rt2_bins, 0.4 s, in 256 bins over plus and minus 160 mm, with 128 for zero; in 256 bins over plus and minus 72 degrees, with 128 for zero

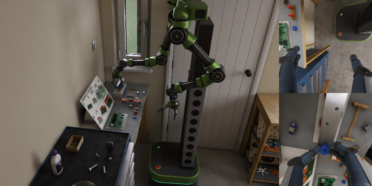R 565 -219 923, -4 -1 -100, -97 -24 4, 18, tips 0 -21 145, 12 11 146, -12 16 146. L 114 201 927, 38 -11 -92, -92 8 -39, 126, tips 0 75 145, 12 -74 147, -12 -74 147. Base. Camera 200 1792 2083, 7 -85 -52, -100 -8 0

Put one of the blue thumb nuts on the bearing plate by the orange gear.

0 127 128 130 128 129 141 215 128 119 130 128 132 129 128 137 131 128 128 128 128 128 128 0 128 128 128 128 128 128 128 128 128 128 128 128
